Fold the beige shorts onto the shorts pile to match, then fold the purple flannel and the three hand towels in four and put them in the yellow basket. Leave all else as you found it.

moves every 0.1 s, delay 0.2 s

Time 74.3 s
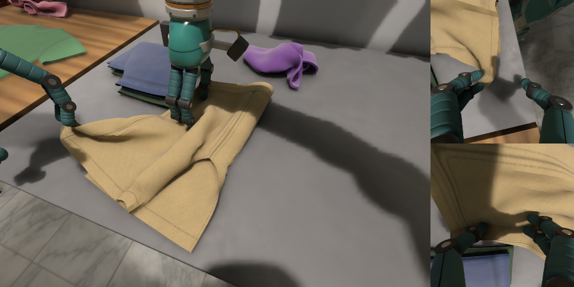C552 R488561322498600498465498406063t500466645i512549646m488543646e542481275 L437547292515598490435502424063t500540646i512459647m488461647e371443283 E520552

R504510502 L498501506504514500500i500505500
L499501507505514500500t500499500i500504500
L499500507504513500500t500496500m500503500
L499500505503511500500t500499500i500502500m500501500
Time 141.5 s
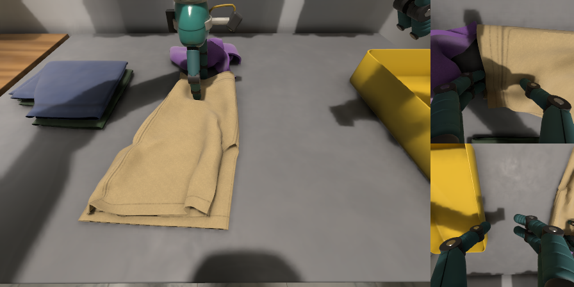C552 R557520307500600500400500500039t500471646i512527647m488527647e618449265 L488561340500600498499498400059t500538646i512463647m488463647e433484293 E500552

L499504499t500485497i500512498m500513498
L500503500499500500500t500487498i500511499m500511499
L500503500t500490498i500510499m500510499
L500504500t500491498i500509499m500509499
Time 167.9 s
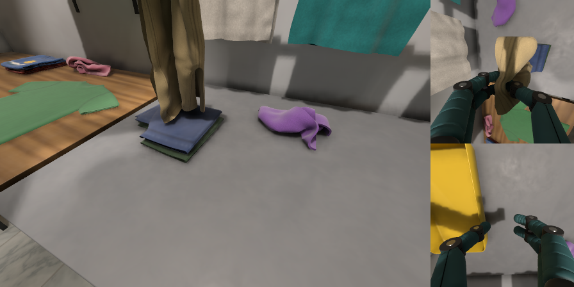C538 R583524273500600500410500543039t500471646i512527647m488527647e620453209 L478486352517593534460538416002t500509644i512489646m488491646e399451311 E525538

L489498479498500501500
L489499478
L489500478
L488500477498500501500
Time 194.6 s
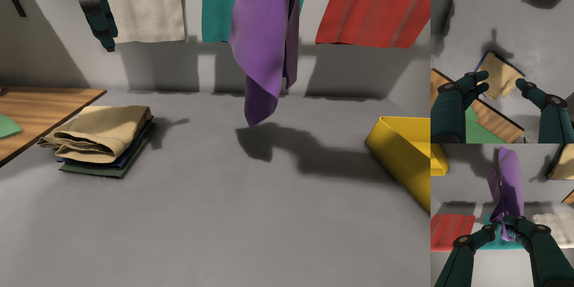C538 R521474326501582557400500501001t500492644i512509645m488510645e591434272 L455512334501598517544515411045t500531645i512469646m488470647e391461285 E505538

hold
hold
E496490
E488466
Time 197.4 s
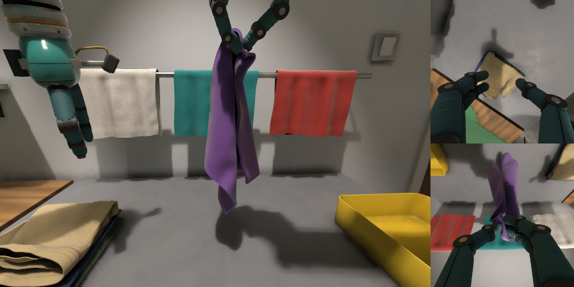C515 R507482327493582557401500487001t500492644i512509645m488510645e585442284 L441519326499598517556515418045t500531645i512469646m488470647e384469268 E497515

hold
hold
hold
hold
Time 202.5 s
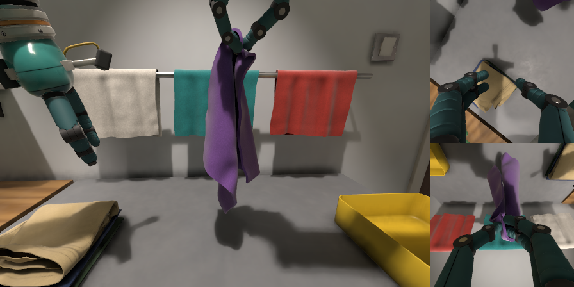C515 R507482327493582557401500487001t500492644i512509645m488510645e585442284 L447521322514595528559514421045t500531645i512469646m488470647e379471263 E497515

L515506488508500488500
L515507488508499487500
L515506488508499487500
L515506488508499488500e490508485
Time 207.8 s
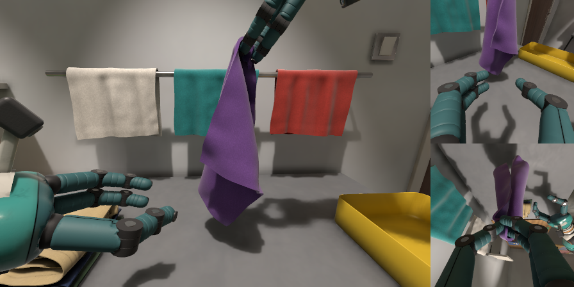C515 R511485330448582523484517403000t500494643i512504644m488510646e603457279 L478532300567534566570500428045t500531645i512469646m488470647e372520228 E497515

R502503502501486498500
R501501502501485499500
R501501502501487499500
R501501501501489498500
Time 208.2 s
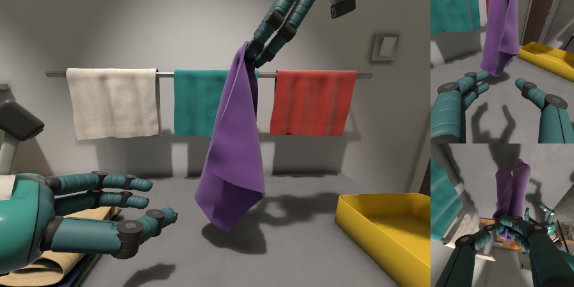C515 R512486331446584511510519402000t500495643i512504644m488510646e601459281 L478532300567534566570500428045t500531645i512469646m488470647e372520228 E497515

R501500501501491499500
R500500501501494499500
hold
hold
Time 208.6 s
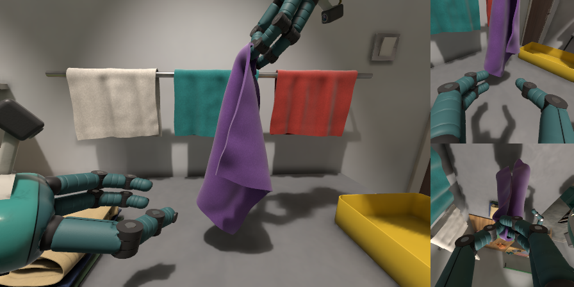C515 R513486331447585503526520406000t500495643i512504644m488510646e598460283 L478532300567534566570500428045t500531645i512469646m488470647e372520228 E497515

R501499500500500500500
hold
R500500500
hold
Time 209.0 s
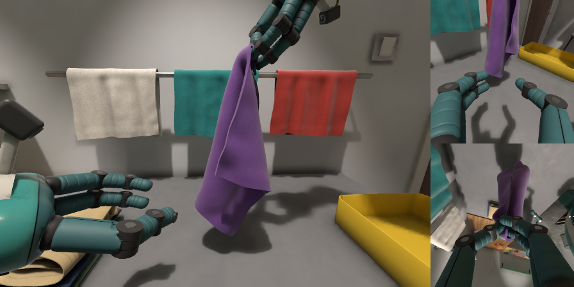C515 R513486331447585501530520407000t500495643i512504644m488510646e597460284 L478532300567534566570500428045t500531645i512469646m488470647e372520228 E497515

hold
hold
hold
hold
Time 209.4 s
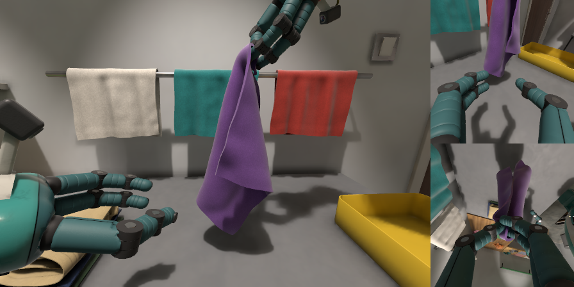C515 R513486331447585501530520407000t500495643i512504644m488510646e597460284 L478532300567534566570500428045t500531645i512469646m488470647e372520228 E497515

hold
hold
hold
hold
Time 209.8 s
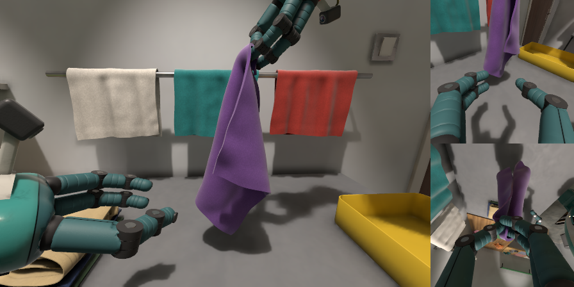C515 R513487331447585501530520407000t500495643i512504644m488510646e597460284 L478532300567534566570500428045t500531645i512469646m488470647e372520228 E497515

hold
hold
hold
hold
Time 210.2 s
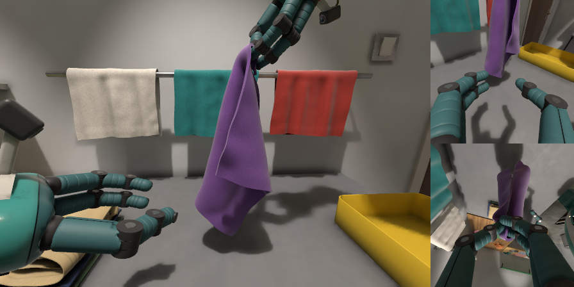C515 R513487331447585501530520407000t500495643i512504644m488510646e597461284 L478532300567534566570500428045t500531645i512469646m488470647e372520228 E497515

hold
hold
hold
hold
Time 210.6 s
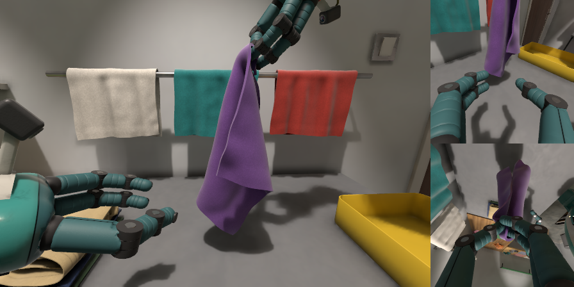C515 R513487331447585501530520407000t500495643i512504644m488510646e597460284 L478532300567534566570500428045t500531645i512469646m488470647e372520228 E497515

hold
hold
L502497502500502500500i500501500
L504495505500503500500i500500501m500501499e501498508
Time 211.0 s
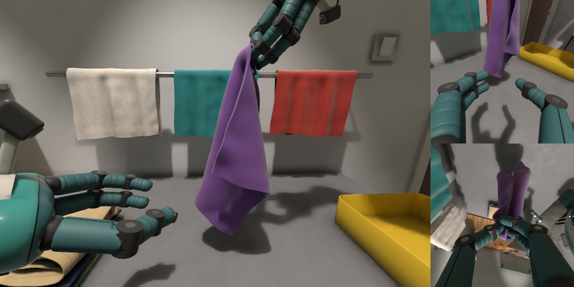C515 R513487331447585501530520407000t500495643i512504644m488510646e597460284 L478532300567534566570500428045t500531645i512469646m488470647e372520228 E497515

L507493508500505500500t500496500i500503500m500504499e504499512
L511491511500507500500t500497501i500503500m500504500e504495518
L514489513501508500500t500498500i500503499m500502500
L515490513500509500500t500493499i500507499m500506499
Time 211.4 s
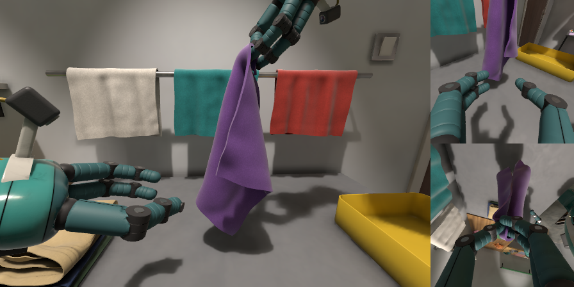C515 R513486331447585501530520407000t500495643i512504644m488510646e597460284 L480529303571534561565500424042t500530645i512470647m488471646e373519231 E497515

L516492514500510500500t500498500i500501500m500501500
L517494514500509500500t500494498i500504499m500504499
L517498514500508500500t500499501i500501501m500501501
L518499515500507500500t500496500i500503500m500503500
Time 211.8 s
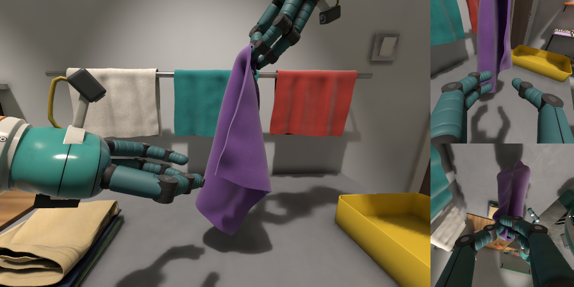C515 R513487331447585501530520407000t500495643i512504644m488510646e597460284 L487525309579534551554500416033t500525645i512475646m488475646e374511243 E497515

L519500513500506500500t500500501i500501501m500501501
L520501510500506500500t500496499i500504499m500504499
L519502506500505501500t500502500i500501500m500500501
L517502503500503501500m500499500
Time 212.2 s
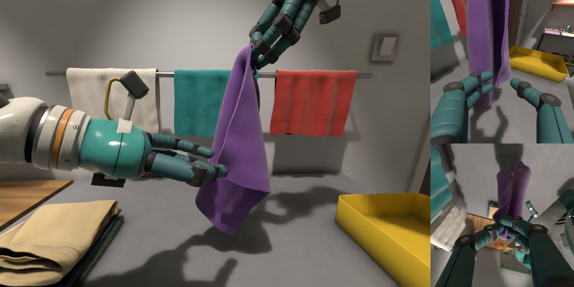C515 R513486331447585501530520407000t500495643i512504644m488510646e597460284 L496525314584534543545500411028t500523645i512477647m488477647e379505255 E497515

L513502501500502500500i500499501
L509501500m500499500
L505500499i500499500
hold
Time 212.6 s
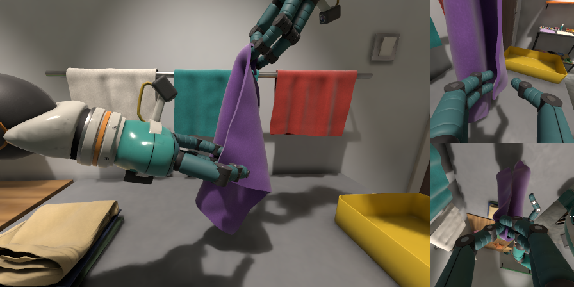C515 R513486331447585501530520407000t500495643i512504644m488510646e597460284 L503526316586534538541500409030t500524645i512477647m488477647e384504261 E497515

hold
hold
hold
hold
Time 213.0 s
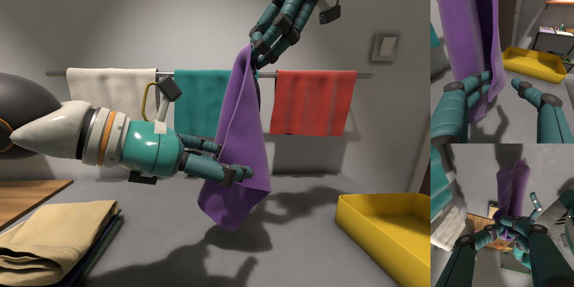C515 R513486331447585501530520407000t500495643i512504644m488510646e597460284 L504526315586534539541500409030t500524645i512477647m488477647e385505262 E497515

hold
hold
hold
hold
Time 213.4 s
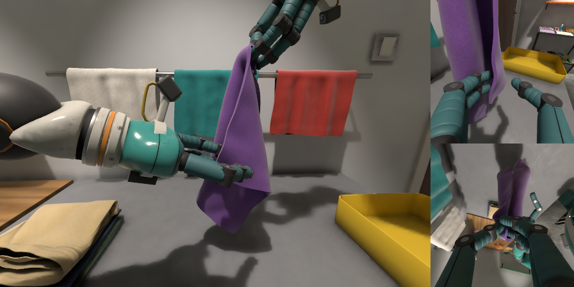C515 R513486331447585501530520407000t500495643i512504644m488510646e597460284 L504526315586534539541500409030t500524645i512477647m488477647e385505262 E497515

hold
hold
hold
hold
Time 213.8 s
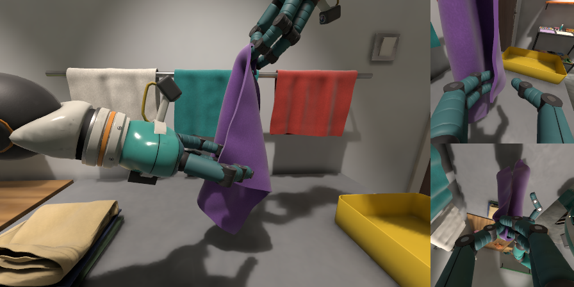C515 R513486331447585501530520407000t500495643i512504644m488510646e597460284 L504526315586534539541500409030t500524645i512477647m488477647e385505262 E497515

hold
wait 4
Li500501500m500501500
Lt500496500i500505500m500505500
hold
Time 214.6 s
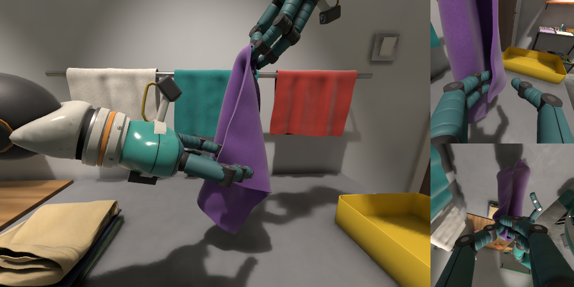C515 R513486331447585501530520407000t500495643i512504644m488510646e597460284 L504526315586534539541500409030t500524645i512477647m488477647e385505262 E497515

hold
hold
Lt500495499i500504499m500505499
Lt500499500i500502500m500502500
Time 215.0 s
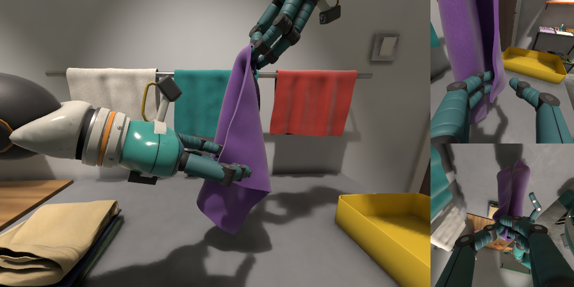C515 R513486331447585501530520407000t500495643i512504644m488510646e597460284 L504526315586534539541500409023t500521645i512481647m488481647e385505262 E497515

Lt500496499i500504499m500504499
Lt500497501i500504501m500503501
Lm500503500
Lt500497501
Lt500497499i500503499m500504499
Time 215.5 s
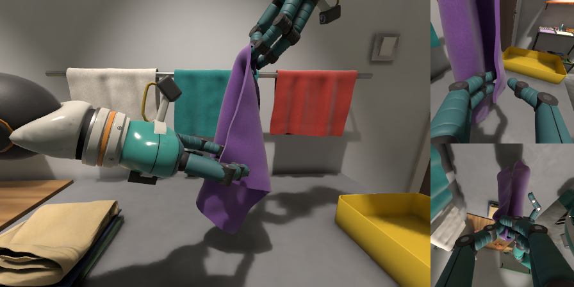C515 R513486331447585501530520407000t500495643i512504644m488510646e597460284 L504526315586534539541500409015t500517645i512485646m488485646e385505262 E497515

Lt500499500i500502500m500501500
Lt500495500i500506500m500505500
hold
Li500506500m500505500
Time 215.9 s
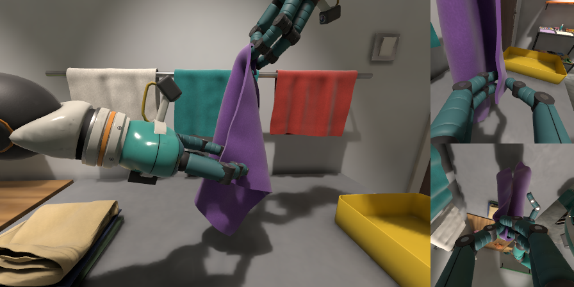C515 R513486331447585501530520407000t500495643i512504644m488510646e597460284 L504526315586534539541500409008t500514645i512488647m488488646e385505262 E497515

Lt500495500i500506499m500505500
Lt500495500i500507499m500505500
Lt500494499i500507499m500506499
Lt500499499m500507499
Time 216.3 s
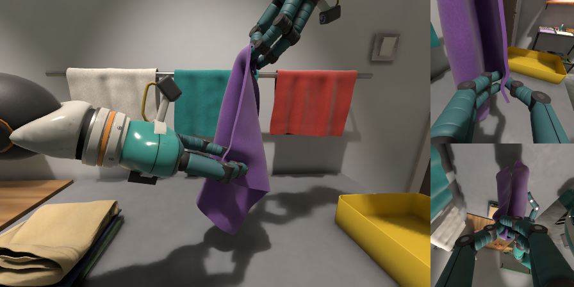C515 R513486331447585501530520407000t500495643i512504644m488510646e597460284 L504526315586534539541500409001t500511646i512493648m488492647e385505262 E497515

Lt500496498i500504498m500506498
Lt500491496i500507496m500506497
Lt500486494i500510495m500508496
Lt500484493i500512494m500510495
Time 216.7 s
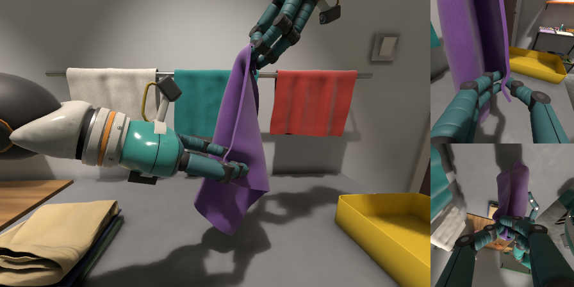C515 R513486331447585501530520407000t500495643i512504644m488510646e597460284 L504526315586534539541500409001t500512647i512494648m488494648e385505262 E497515

Li500512495
hold
hold
hold
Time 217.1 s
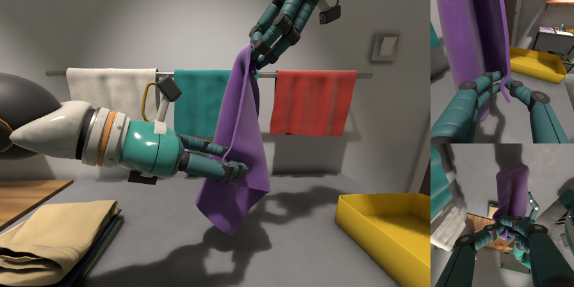C515 R513486331447585501530520407000t500495643i512504644m488510646e597460284 L504526315586534539541500409000t500511647i512494648m488494647e385505262 E497515

hold
hold
hold
hold
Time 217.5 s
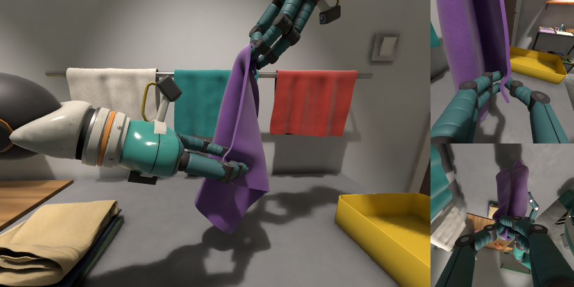C515 R513486331447585501530520407000t500495643i512504644m488510646e597460284 L504526315586534539541500409000t500511647i512494648m488494647e385505262 E497515

hold
hold
hold
hold
hold
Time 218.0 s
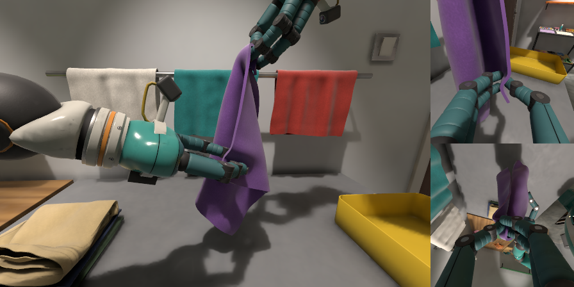C515 R513486331447585501530520407000t500495643i512504644m488510646e597460284 L504526315586534539541500409000t500511647i512494648m488494647e385505262 E497515

hold
hold
hold
hold
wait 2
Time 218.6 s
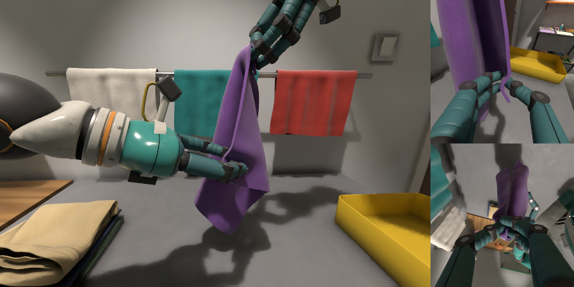C515 R513486331447585501530520407000t500495643i512504644m488510646e597460284 L504526315586534539541500409000t500511647i512494648m488494647e385505262 E497515

hold
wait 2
R501501499t500509496i500495498m500490496 L497499500499501501500t500482491i500514493m500512494
R503504497499501499500 L493498500499502503500t500481491i500515493m500513494
R505506494499503499500 L489496501498503506500
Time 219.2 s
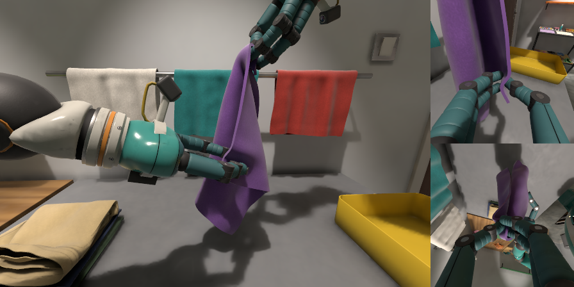C515 R513486331447585501530520407000t500495643i512504644m488510646e597460284 L504526315586534539541500409000t500511647i512494648m488494647e385505262 E497515

R506508492499504498500t500509495i500495498m500489496 L486495500497504508500
R508509492499504497500e510497493 L484494500497504509500t500481491
R509510492499504497500 L483493500496505510500e495458504
R508510491499505497500t500510495 L484492501495505511500e498465503
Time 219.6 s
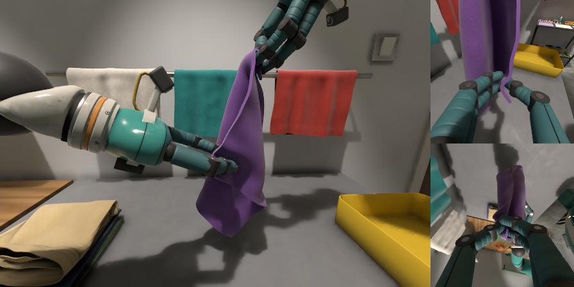C515 R515489329449586502527519405000t500495643i512503644m488510646e600461282 L499525315584542534537501407000t500510646i512494648m488494647e382493264 E497515

R507509491499505497500 L486491501496505511500e500476502
R507509492499504498500 L489493499498505511500e501482503
R506510493500504498500i500495498 L491492499499504512500
R506509493500504497500 L492491500500503512500
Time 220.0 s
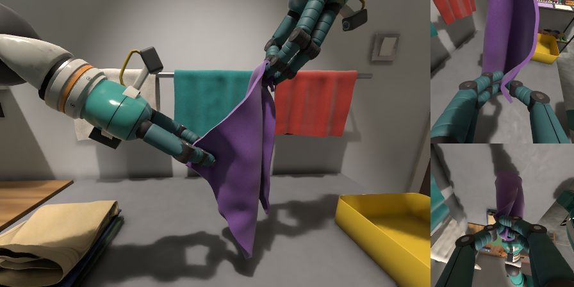C515 R518493325453588505521516404000t500495643i512503644m488509646e604460279 L492522315578557525530501405000t500510646i512494648m488494647e381479265 E497515

R506508493500503497500 L492490500501503512500
R506508493500503497500 L491491499500503512500
R506508493499504498500 L492490499500503512500
R505507493499504498500 L494490499500503512500
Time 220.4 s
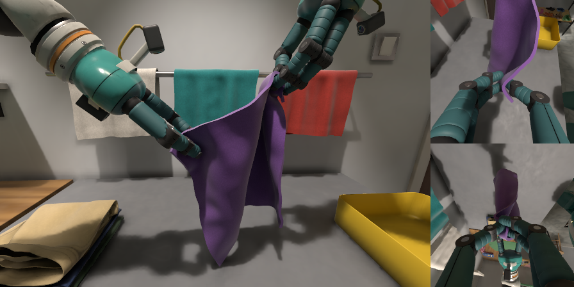C515 R521497322456590507516515403000t500495643i512503644m488509646e607460277 L488518315570568522525505403000t500510646i512494648m488494647e382470267 E497515

R505508494500503497500 L495490499500503512500
R505508494500503497500 L495490499501503512500
R505508494500504497500 L495490498501503512500
R504507495500504497500 L496489498500503512500
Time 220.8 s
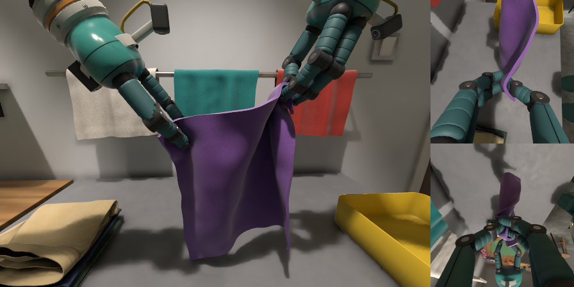C515 R523500319460591509511514402000t500495643i512502644m488509646e609460275 L484514314557580519519509402000t500510646i512494648m488494647e385463269 E497515

R503507494500503498500 L497488499500503512500
R503506495500503498500 L498490499501503511500
R503505496500503498500 L500491498500502509500
R502503498500502498500 L500493498500501507500
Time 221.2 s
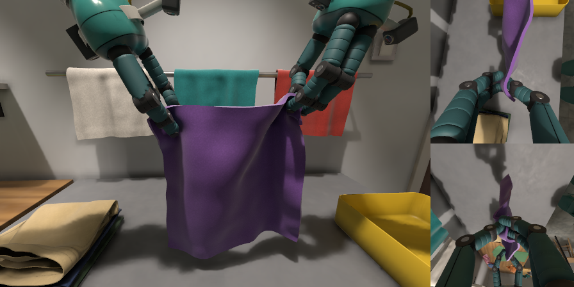C515 R525504317465593511506514401000t500495643i512502644m488509646e611460274 L482510314542589517512513402000t500510646i512494648m488494647e391457272 E497515

R501502499500501499500 L500495499500501505500
R500501499 L500498500500501503500
hold
hold
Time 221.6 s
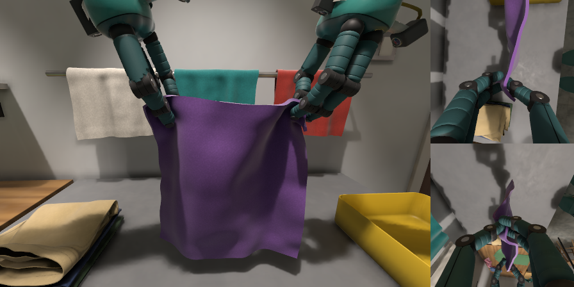C515 R527506315468594512503514401000t500495643i512502644m488509646e611460273 L481506313531594516508515401000t500510646i512494648m488494647e395453274 E497515

hold
hold
hold
hold
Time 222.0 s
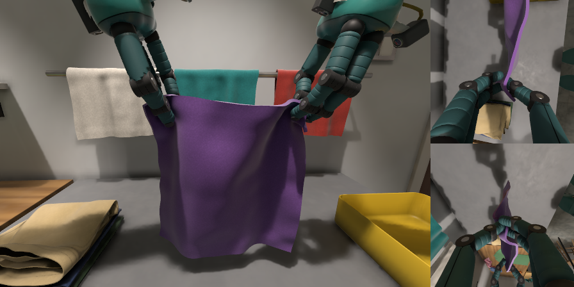C515 R527506315468594512503514401000t500495643i512502644m488509646e611460273 L481506313530594516507515401000t500510646i512494648m488494647e395452274 E497515

hold
hold
hold
hold
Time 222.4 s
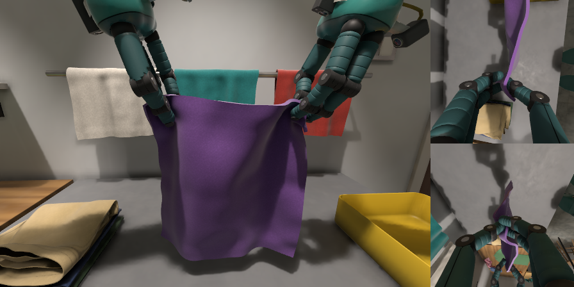C515 R527506315468594512503514401000t500495643i512502644m488509646e611460273 L481506313530594516507515401000t500510646i512494648m488494647e395452274 E497515

hold
hold
hold
hold
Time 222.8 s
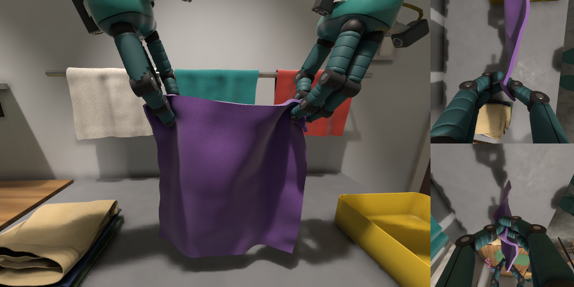C515 R527506315467594512503514401000t500495643i512502644m488509646e611460273 L481506313530594516507515401000t500510646i512494648m488494647e395452274 E497515

hold
hold
hold
hold
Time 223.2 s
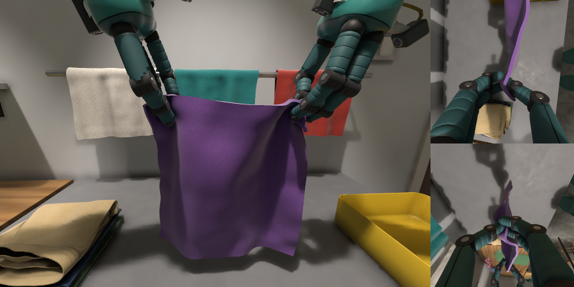C515 R527506315467594512503514401000t500495643i512502644m488509646e611460273 L481506313530594516507515401000t500510646i512494648m488494647e395452274 E497515

hold
hold
hold
hold
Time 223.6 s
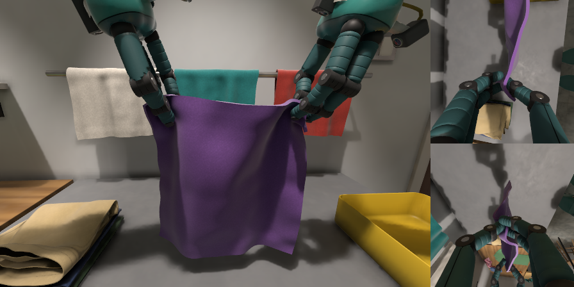C515 R527506315467594512503514401000t500495643i512502644m488509646e611460273 L481506313530594516507515401000t500510646i512494648m488494647e395452274 E497515

hold
hold
hold
hold
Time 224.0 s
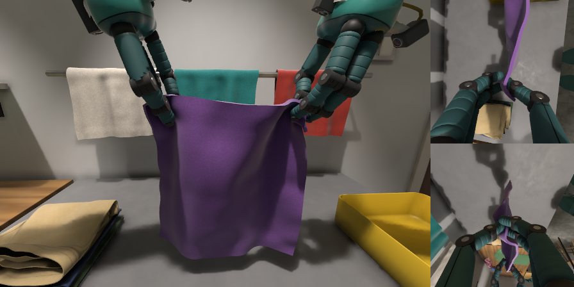C515 R527506315467594512503514401000t500495643i512502644m488509646e611460273 L481506313530594516507515401000t500510646i512494648m488494647e395452274 E497515

hold
hold
hold
hold
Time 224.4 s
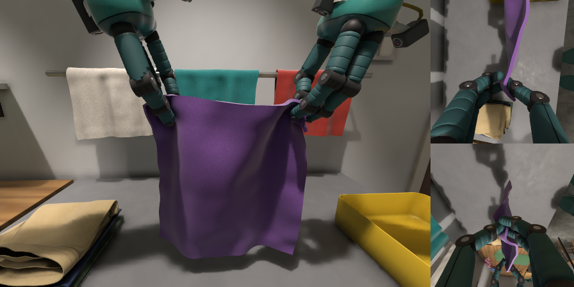C515 R527506315467594512503514401000t500495643i512502644m488509646e611460273 L481506313530594516507515401000t500510646i512494648m488494647e395452274 E497515

hold
hold
hold
hold
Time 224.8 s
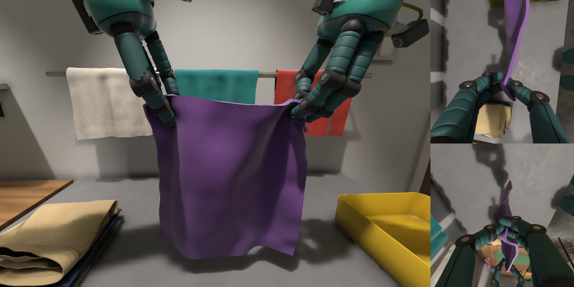C515 R527506315467594512503514401000t500495643i512502644m488509646e611460273 L481506313530594516507515401000t500510646i512494648m488494647e395452274 E497515

hold
hold
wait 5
R501503497500501499500 L500503496500500501500
R502506493500501497500 L499506492500500503500e502496499
